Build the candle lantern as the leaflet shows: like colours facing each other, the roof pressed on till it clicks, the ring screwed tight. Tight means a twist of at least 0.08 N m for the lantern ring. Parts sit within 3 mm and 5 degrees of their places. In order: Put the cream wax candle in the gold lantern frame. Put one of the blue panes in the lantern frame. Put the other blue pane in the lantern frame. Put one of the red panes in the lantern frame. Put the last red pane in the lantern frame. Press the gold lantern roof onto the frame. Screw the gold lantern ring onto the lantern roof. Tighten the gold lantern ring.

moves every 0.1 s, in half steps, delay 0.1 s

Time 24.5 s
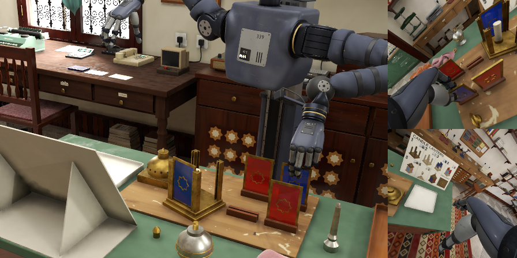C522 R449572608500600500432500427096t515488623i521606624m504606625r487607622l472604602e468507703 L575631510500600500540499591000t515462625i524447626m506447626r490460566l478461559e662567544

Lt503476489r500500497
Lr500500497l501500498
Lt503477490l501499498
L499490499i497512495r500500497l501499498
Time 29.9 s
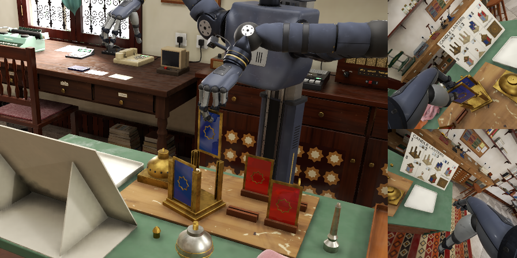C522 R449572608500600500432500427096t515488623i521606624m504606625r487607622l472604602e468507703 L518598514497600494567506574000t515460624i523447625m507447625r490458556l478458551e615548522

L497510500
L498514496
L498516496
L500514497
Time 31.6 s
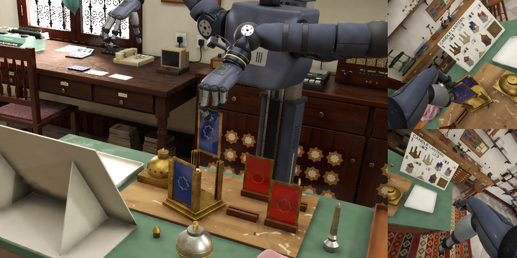C522 R449572608500600500432500427096t515488623i521606624m504606625r487607622l472604602e468507703 L518597514497600493567507574000t515460624i523447625m507447625r490458556l478458551e615548522

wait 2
L497504500
L497504503
L497506503
L497510500
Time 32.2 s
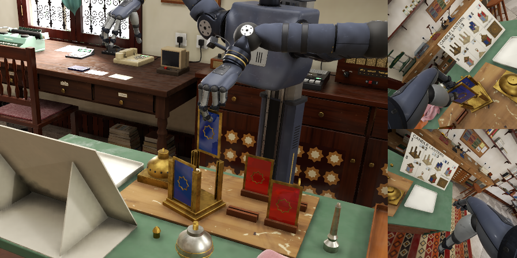C522 R449572608500600500432500427096t515488623i521606624m504606625r487607622l472604602e468507703 L517598515497600493567507574000t515460624i523447625m507447625r490458556l478458551e614548522

L499514499
L499514499
L499514499
hold
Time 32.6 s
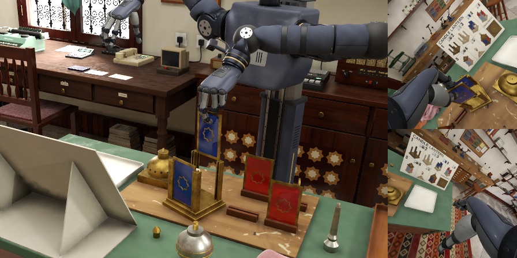C522 R449572608500600500432500427096t515488623i521606624m504606625r487607622l472604602e468507703 L517600515497600493567507574000t515460624i523447625m507447625r490458556l478458551e614549522

L500506497
hold
hold
L500526497
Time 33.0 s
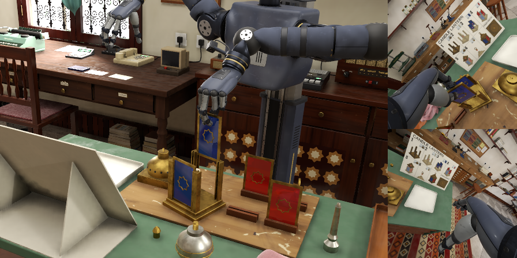C522 R449572608500600500432500427096t515488623i521606624m504606625r487607622l472604602e468507703 L517601515497600493567507574000t515460624i523447625m507447625r490458556l478458551e614549522

L501550496
L501570493
L499580492e503522497
L500582494
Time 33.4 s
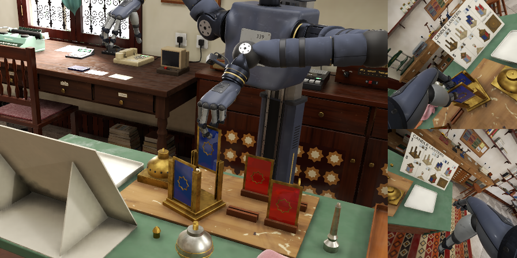C522 R449572608500600500432500427096t515488623i521606624m504606625r487607622l472604602e468507703 L518611514497600493567507574000t515460624i523447625m507447625r490458556l478458551e614553521

L498572496
L500556497
L501540499
L500522497
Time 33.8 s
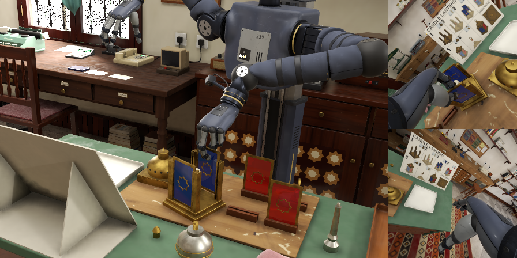C522 R449572608500600500432500427096t515488623i521606624m504606625r487607622l472604602e468507703 L518625514497600493567507574000t515460624i523447625m507447625r490458556l478458551e612559520

hold
hold
hold
Lt502488496i499506498m499506497
L500502497t500501500i500501500m500501500
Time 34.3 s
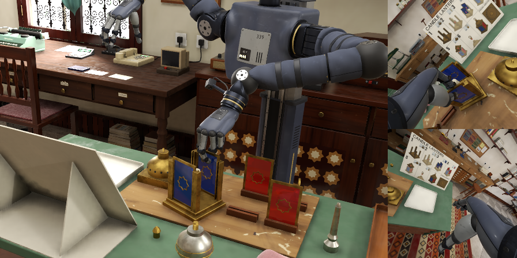C522 R449572608500600500432500427096t515488623i521606624m504606625r487607622l472604602e468507703 L518626514497600493567507574000t515460624i523447625m507447625r490458556l478458551e612560520

L500500500t500501500i500498500m500499500
L499498501t500502500i500497500m500497500
L497484500t500503499i500496499m500496499
L499466499t500500499i500501500m500501500
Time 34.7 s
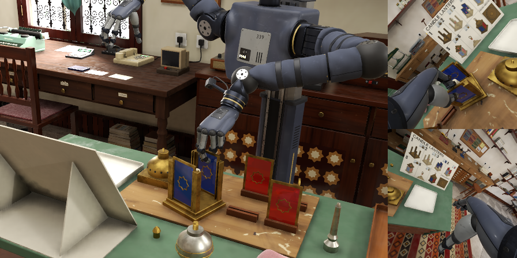C522 R449572607500600500432500427096t515488623i521606624m504606625r487607622l472604602e468507703 L518625514497600493567507574004t515463624i524444626m507444626r490458556l478458551e612560520

L504452501t500508500i500492500m500493500r500501502l500501501
L516450503501498499500t500510501i500490500m500490500r500503503l501503503e529468507
L549472508504490498500m499490500r500501506l500501504
L583498512506478500500r500501504l500501503
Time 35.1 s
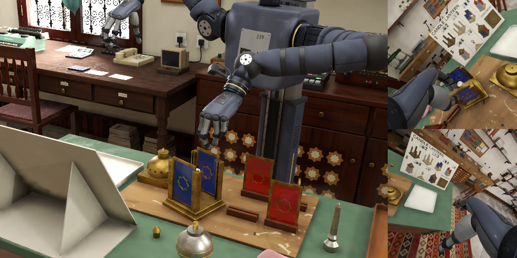C522 R449572608500600500432500427096t515488623i521606624m504606625r487607622l472604602e468507703 L520615515497600493566507575020t515471624i524436625m507436625r490460558l478460553e615556521

L599516513507472498500r500501504l500499504
L597522511507472498500r500500502l501501504
L589524512505476497500r500500502l501501504
L576522511505478497500r500500502
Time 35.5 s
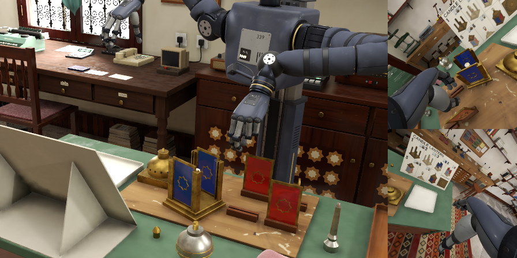C522 R450571607500600500432500427096t515488623i521606624m504606625r487607622l472604602e468507703 L541618519498600498551503586026t515474625i524433625m507433625r491460563l479460558e630558524

L557518508505484497500
L537514503503488497500r500500502
L518508500501494499500
Lr499499501
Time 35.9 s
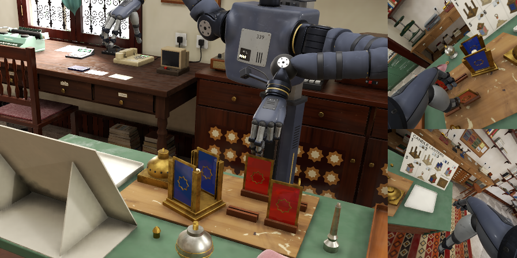C522 R450571608500600500432500427096t515488623i521606624m504606625r487607622l472604602e468507703 L552620521500600500541500591026t515474625i524433625m507433625r491461565l479461559e640561528

hold
hold
L498514493
L498528490501500499500t500495500i500505500m500505500e501498501
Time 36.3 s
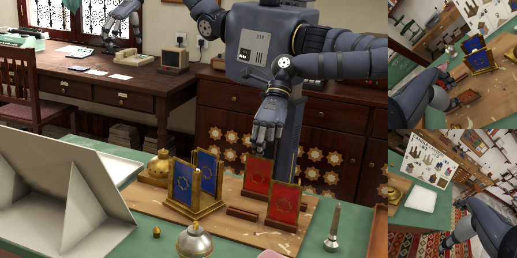C522 R449572608500600500432500427096t515488623i521606624m504606625r487607622l472604602e468507703 L552620521500600500541500591026t515474625i524433625m507433625r490460566l479461559e641561528

L498544493t500494500
L497552495i500506500m500506500
L499544499t500495500i500506500m500506500
L499528499t500495500i500506500m500506500
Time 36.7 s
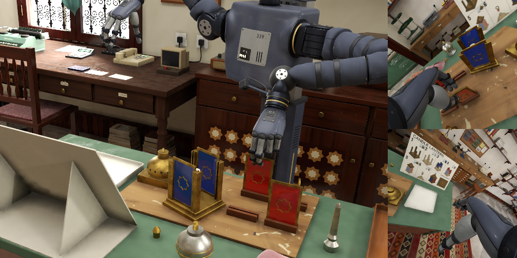C522 R449572607500600500432500427096t515488623i521606624m504606625r487607622l472604602e468507703 L552630520501600501541499591013t515468625i524440626m507439626r490460566l479461559e639563527

L499514499t500495500i500506500m500506500
L499508499t500495500i500506500m500506500
Lt500495500i500506500m500506500
L498502496t500495500
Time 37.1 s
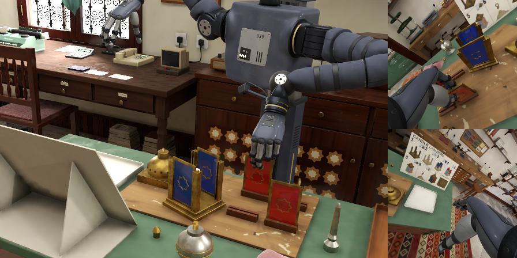C522 R450572608500600500432500427096t515488623i521606624m504606625r487607622l472604602e468507703 L552631520500600501541499591002t515463625i524446626m507446626r490460566l479461559e638563527

Lt500491497i499504498m499504498r500500499
Lt502482492i497508496m499507495r500500497l500500498
Lt503475488i496511494m499511493l501500497
Lr500500497
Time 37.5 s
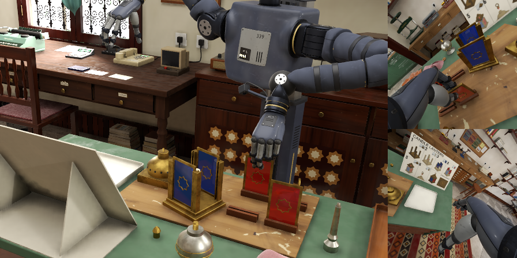C522 R449572608500600500432500427096t515488623i521606624m504606625r487607622l472604602e468507703 L552631520500600501541499591000t515461624i524447626m506447626r490460564l479461558e638563527

L499500499i497512495m499512494r500500497l501499497
L499482499
L499460499500496500500r500500497l500500498
L499436499500484500500t502477490r500499497l500500498
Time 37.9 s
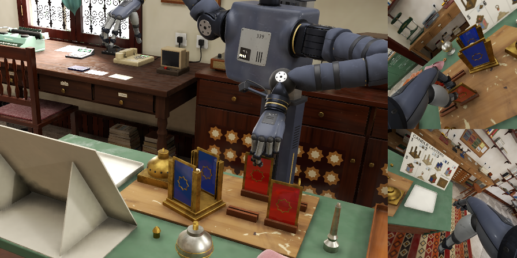C522 R449572607500600500432500427096t515488623i521606624m504606625r487607622l472604602e468507703 L552628520500600500540500591000t516461624i522447625m509448625r490460561l479460555e639563527

L494420498500472500500e487470497
L487412497499466499500r500499497l500499498e468458491
L479412497499464499500e454450489
L467416498499462499500
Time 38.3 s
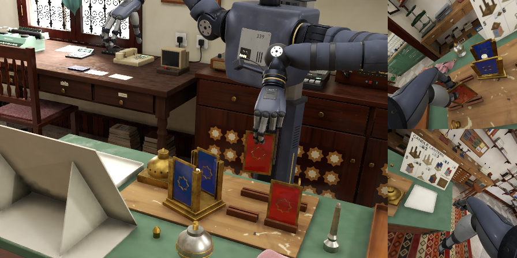C522 R450572608500600500432500427096t515488623i521606624m504606625r487607622l472604602e468507703 L550609520500600499518501598000t516461624i522447625m509448625r490459557l478460552e632554525

L457420494499462499500m496512493r500499499l500499499
L444428491499464499500
L436436488499464499500
L427444489499464499500m502511494r500499499l500499499e406430510
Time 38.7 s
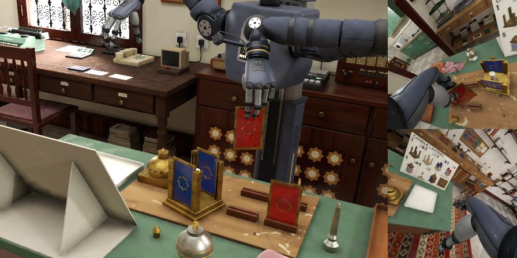C522 R450571608500600500432500427096t515488623i521606624m504606625r487607622l472604602e468507703 L541594518500600498494502600000t515461624i522447626m503448625r490459557l478459552e619547523

L420450488497464500500e405412526
L418454486497464500500e403410540
L417458488499464501500e404420548
L414464485499464501500e401436554
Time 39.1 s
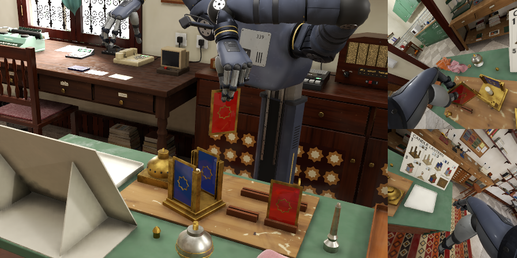C522 R449572608500600500432500427096t515488623i521606624m504606625r487607622l472604602e468507703 L524583516501600497467503594000t516461624i522447626m509448625r490458556l478458551e597531527

L414476485497464500500e397460553
L418506486497464500500e399494541
L427538489497464500500m496512493r499499500
L451562489499468501500
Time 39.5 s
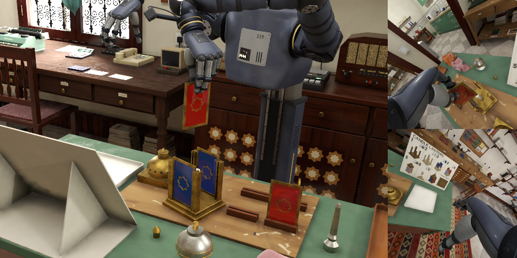C522 R449572608500600500432500427096t515488623i521606624m504606625r487607622l472604602e468507703 L505582514502600496441504580000t516461624i522447626m508448625r490458556l478458551e567527539

L474568490499470501500
L490558494499478501500i499512495m501510495
L497540497499486501500
L499520499499492501500
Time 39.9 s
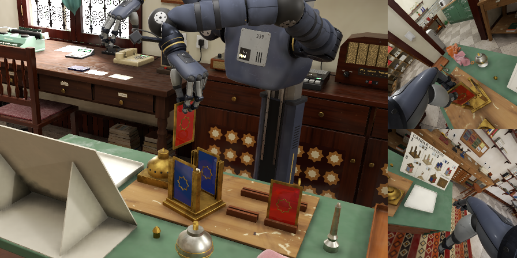C522 R449572607500600500432500427096t515488623i521606624m504606625r487607622l472604602e468507703 L502593513502600496429505570000t515461624i523447626m506448625r489457556l478458551e560534539

Lt501477490m498512493
Li497510496m497513493
L498502496
Lm502511494
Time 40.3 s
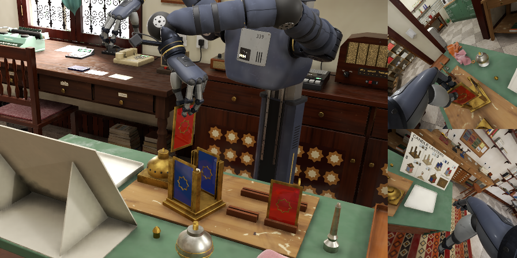C522 R449572608500600500432500427096t515488623i521606624m504606625r487607622l472604602e468507703 L502594513502600495427505568000t515461624i524447626m501449625r489457556l478458551e559535539

Li497511495m504509495
hold
L498502496m500511494
L498504496501500499500
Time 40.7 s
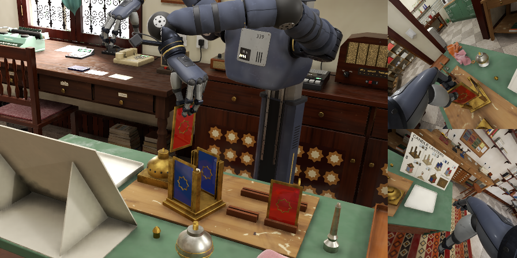C522 R449572608500600500432500427096t515488623i521606624m504606625r487607622l472604602e468507703 L502594513502600496427505568000t516461624i525447625m505447626r489457556l478458551e559535539

hold
hold
hold
L499506499498500496500
L497510500498500493500
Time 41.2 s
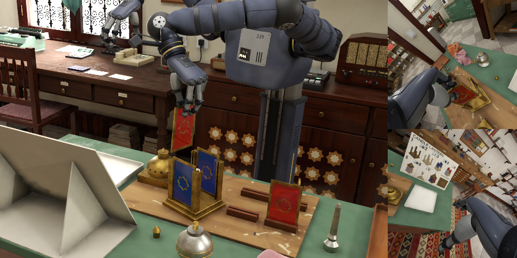C522 R449572608500600500432500427096t515488623i521606624m504606625r487607622l472604602e468507703 L502594513503600496427505568000t515461624i525447625m504448625r489457556l478458551e559536539

L497512500497502492500
L497512500497502492500
L497514500
L497514497
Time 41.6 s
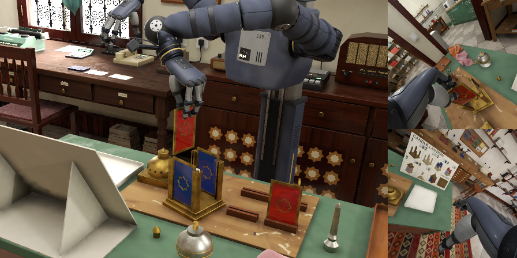C522 R449572608500600500432500427096t515488623i521606624m504606625r487607622l472604602e468507703 L502596513508599494428510569000t515461624i525447625m504448625r489457556l478458551e557537540

L498510496
L498506496t500477490i496512495
hold
hold
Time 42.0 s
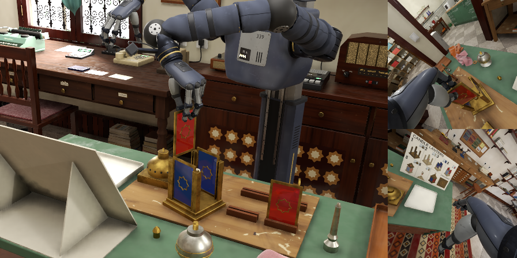C522 R449572608500600500432500427096t515488623i521606624m504606625r487607622l472604602e468507703 L502598513509599494428511569000t515461624i524447625m504448625r489457556l478458551e556538540

hold
L497508497
L497512497i497513495m502512493
L497514497e504490501
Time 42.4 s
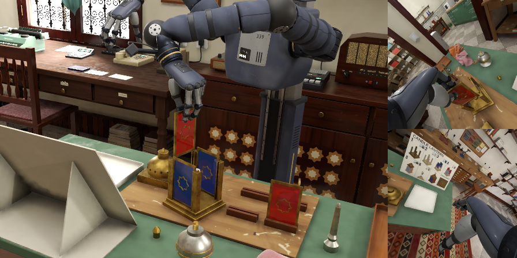C522 R449572608500600500432500427096t515488623i521606624m504606625r487607622l472604602e468507703 L502598513509599494428511569000t515461624i524447625m504448625r489457556l478458551e556538540

L499514499
L499512499t499477491m496510495
hold
hold
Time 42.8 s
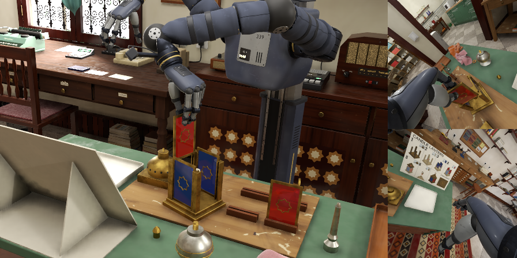C522 R449572608500600500432500427096t515488623i521606624m504606625r487607622l472604602e468507703 L502600514509599494428511569000t515461624i524448626m508448625r489457556l478458551e556538541

Lt500477490m499512493
hold
L497510497
L498530496
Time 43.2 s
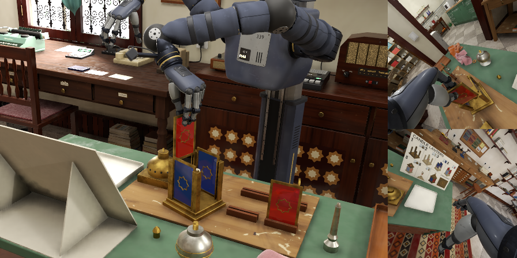C522 R449572608500600500432500427096t515488623i521606624m504606625r487607622l472604602e468507703 L502600514509599494428511568000t515461624i524448626m509448625r489457556l478458551e556538541

L501552496
L501574496
L498584496
L497584497e493528496
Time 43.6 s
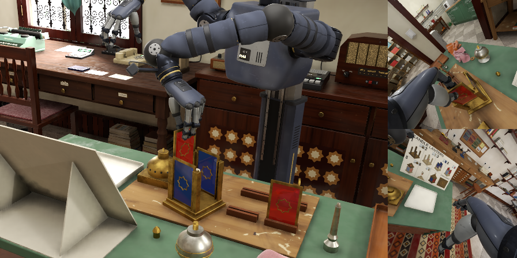C522 R449572608500600500432500427096t515488623i521606624m504606625r487607622l472604602e468507703 L502612513509599494428511568000t515461624i524448626m509448625r489457556l478458551e555543539

L497572497
L497554497
L497536497
hold
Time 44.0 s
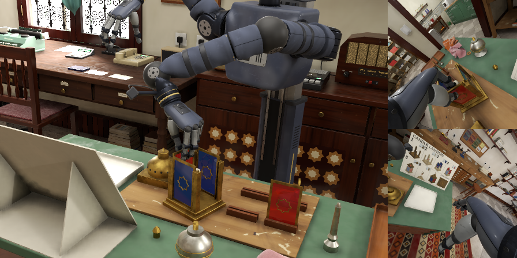C522 R449572608500600500432500427096t515488623i521606624m504606625r487607622l472604602e468507703 L502625513509599494428511568000t515461624i524448626m509448625r489457556l478458551e552551539

L499508499
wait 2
L497506497t500485494i498508497m497508496
L497504497t500496499i500502499m499502499
Lt500501500i500499500m500499500
L497500497t500502500i500498500m501498500
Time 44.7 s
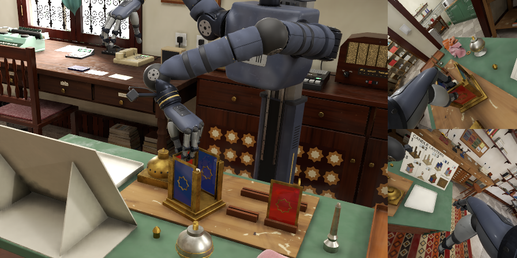C522 R450572608500600500432500427096t515488623i521606624m504606625r487607622l472604602e468507703 L502626513509599493428511568000t516462624i524447626m508447626r489457556l478458551e552552539

L497482497t500503500i500497500m501497500
L498464496500502500500t499500500i499500500m500500499
L501448496500508500500t500505500i499493500m501493500r500501501l500501501
L507442493500516500500t500511500i500487500m499487500r500501502l501502505
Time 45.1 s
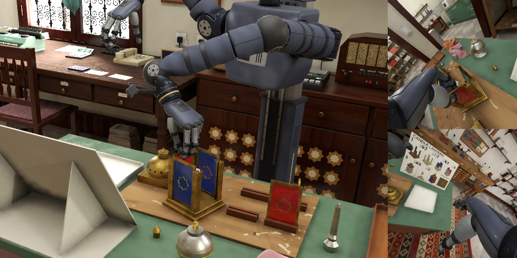C522 R449572607500600500432500427096t515488623i521606624m504606625r487607622l472604602e468507703 L502622513509599494428511569005t516464625i524444626m509445625r489457556l478458551e553550539

L522442485503526500500t500509500i500488500m499488500r500502506l500501503
L541448475504532501500i500493500m498493500r500501504l501502505e581430473
L559468470504536501500m498498500r500501507l500500503
L570490466503538500500m498500500
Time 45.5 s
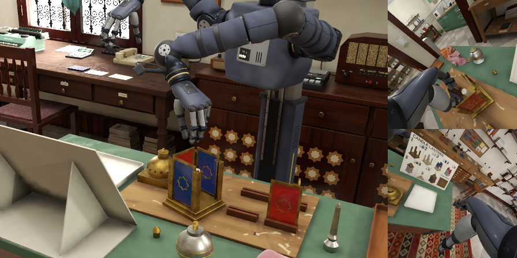C522 R449572608500600500432500427096t515488623i521606624m504606625r487607622l472604602e468507703 L507609511507600493441509580026t515473625i524433626m508433625r490459561l478460555e563539535

L573508463504538501500r500501503l501500502
L570516460504536501500r500500502l501500501e618498463
L569522462504536501500l501500501e618516466
L567522463504536501500l500500501e624528471
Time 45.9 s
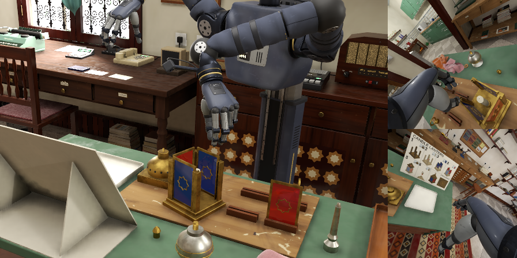C522 R449572608500600500432500427096t515488623i521606624m504606625r487607622l472604602e468507703 L522609504504600494466507594026t515474625i524432626m506432625r490460565l478460558e586535527

L569524465504538501500e628536480
L570524466503538500500l500501501e630544489
L570522466503536500500e629548499
L570522463504536501500
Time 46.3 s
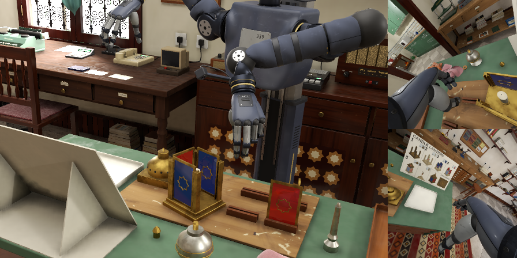C522 R449572608500600500432500427096t515488623i521606624m504606625r487607622l472604602e468507703 L537613497503600496493504600026t515474625i524432626m506432625r490460566l478460559e611543523

L569522465503536503500
L569524468503536503500e619550531
L566522468503536500500
L563522468503534500500
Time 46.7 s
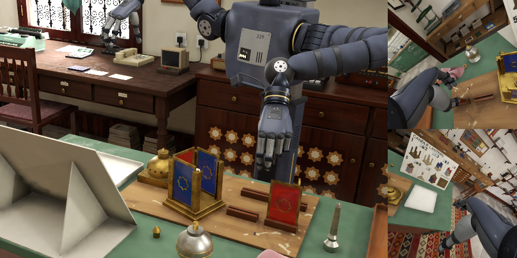C522 R449572608500600500432500427096t515488623i521606624m504606625r487607622l472604602e468507703 L552617490500600498520502598026t515474625i524432626m506432625r490460566l478461559e634553526

L548518473501526501500
L533514478501518501500
L515510486501510501500
hold
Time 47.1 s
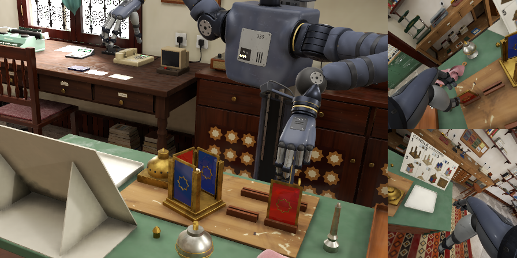C522 R450571608500600500432500427096t515488623i521606624m504606625r487607622l472604602e468507703 L563620485500600499539501592026t515474625i524432626m506432625r490460566l478461559e647559532

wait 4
L499504499
hold
hold
hold
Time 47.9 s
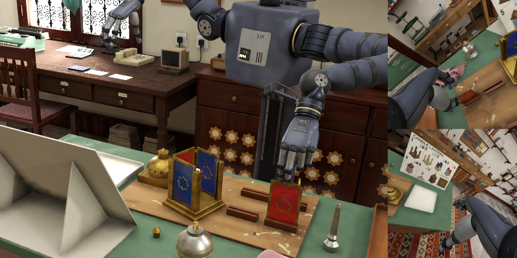C522 R449572608500600500432500427096t515488623i521606624m504606625r487607622l472604602e468507703 L564621485499600500541501591026t515474625i524432626m506432625r490460566l478461559e648560533

L501514499501500499500
L501528499501502496500t500495500i500506500m500504500
L500542497t500494500i500507500m500505500
L499550499t500494500i500507500m500505500
L499542499t500495500i500507499m500505500
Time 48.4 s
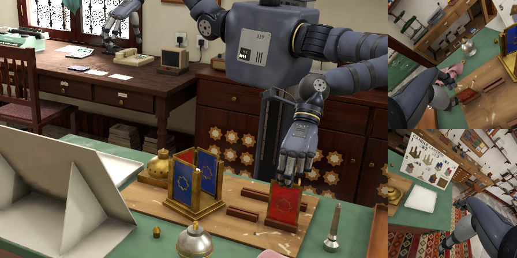C522 R449572608500600500432500427096t515488623i521606624m504606625r487607622l472604602e468507703 L564626485501600500541499591017t515469625i524438626m506436625r490460566l478461559e647560532

L499528499t500495500i500507500m500505500
L500516497t500495500i500507500m500505500
Lt500495500i500506500m500505500
Lt500495500i500505499m500505500
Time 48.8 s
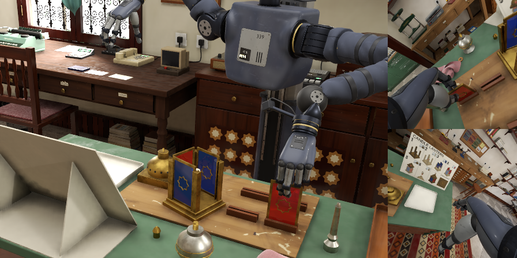C522 R449572608500600500432500427096t515488623i521606624m504606625r487607622l472604602e468507703 L564631485501600500541500591006t515464625i524445626m506441626r490460566l478461559e646561531

L499502499t499499500i500503499m500505500
Lt500496499i499503499m500501500
Lt501487496i498507498m500503498r500500498l501500499
Lt502478492i497511496m499507496r500500497l501500497
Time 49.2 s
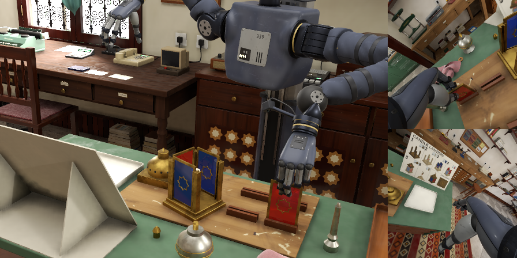C522 R449572608500600500432500427096t515488623i521606624m504606625r487607622l472604602e468507703 L564631485501600500541500591002t515463625i524447626m506446626r490460566l478461559e646561531

Lt503473489i496515494m499510494
L500500497t503475489m499510494r500500497
L499482499500498500500t503474488i495516493m500511494r500500497l501499498
L499460499500494500500t502475489l501499498
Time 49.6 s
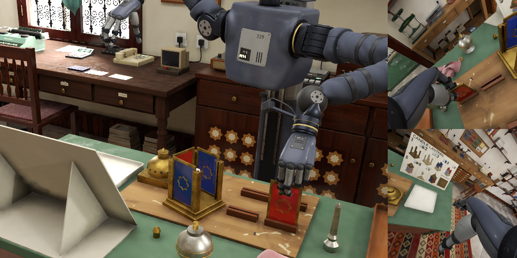C522 R449572608500600500432500427096t515488623i521606624m504606625r487607622l472604602e468507703 L564631485501600500541500591000t515460625i525447626m506447625r490460563l479461556e646561531

L497438500500484500500r500500497l501499498
L499422499500472500500t503475489m498510495l500500498
L499410499497466500500r500499497l500500498
L500408497497464500500
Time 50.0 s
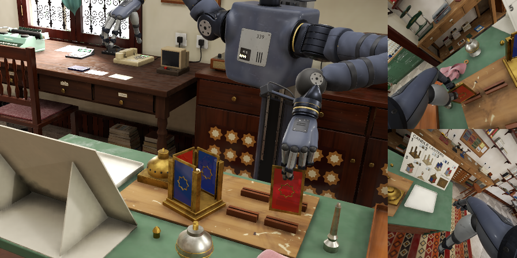C522 R450572608500600500432500427096t515488623i521606624m504606625r487607622l472604602e468507703 L564618485501600500530500595000t515460625i520447626m508447625r490460560l479460554e647559532

L499408499499464499500r500499497l500499498
L494408498500464500500
L486408498500462500500
L473412500499462499500r500499499l500499499e452450487
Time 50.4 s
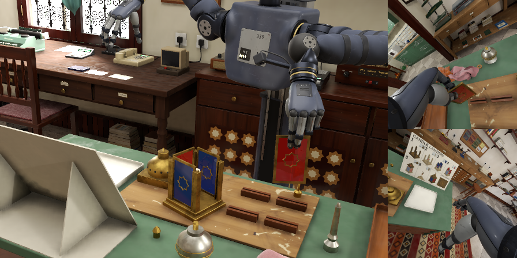C522 R450572608500600500432500427096t515488623i521606624m504606625r487607622l472604602e468507703 L564598485500600498504502600000t515460625i520447626m507447625r490459557l478459552e643554530

L454428510499464499500e435444485
L436446518499464499500e420446485
L422474525499464499500e406454486
L414496528499464499500
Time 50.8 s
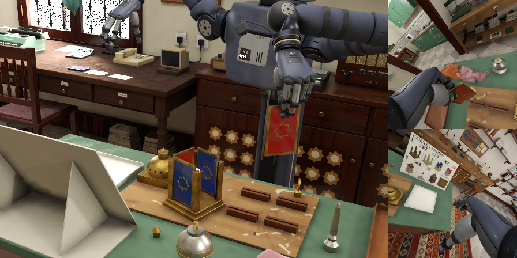C522 R450571608500600500432500427096t515488623i521606624m504606625r487607622l472604602e468507703 L556582488501600497477503597000t515460625i520447626m507447625r490458556l478458551e628543526

L410512527499464499500e392464498
L409520524499464499500e390452512
L411526522497464500500e389460519
L415532524499464501500e392476522
